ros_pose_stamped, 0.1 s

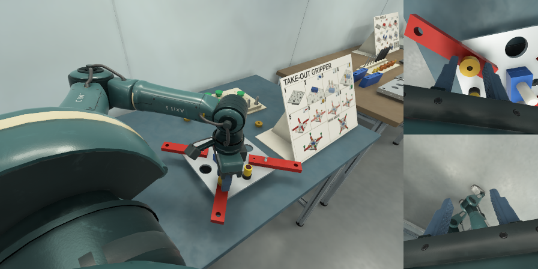R 310 -421 167, 0 0 -100, -68 -73 0, 60. L 338 278 94, 0 0 -100, 53 85 0, 41. Base. Head 50 40. Camera 84 65 523, 49 59 -64, 76 -64 0
right_pose: {position: {x: 0.3096, y: -0.4207, z: 0.1670}, orientation: {x: 0.931, y: -0.364, z: 0.002, w: 0.001}}
right_gripper: {position: 0.0604}
left_pose: {position: {x: 0.3384, y: 0.2780, z: 0.0941}, orientation: {x: -0.275, y: -0.961, z: 0.000, w: 0.001}}
left_gripper: {position: 0.0407}
base: {forward: 0.0000, left: 0.0000, turn_left: 0.000}
head: {pan: 0.871, tilt: 0.699}

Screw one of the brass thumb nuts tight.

right_pose: {position: {x: 0.3095, y: -0.4208, z: 0.1669}, orientation: {x: 0.931, y: -0.364, z: 0.002, w: 0.001}}
left_pose: {position: {x: 0.3382, y: 0.2775, z: 0.0941}, orientation: {x: -0.266, y: -0.964, z: 0.000, w: 0.001}}
left_gripper: {position: 0.0461}
base: {forward: 0.0002, left: 0.0000, turn_left: 0.000}
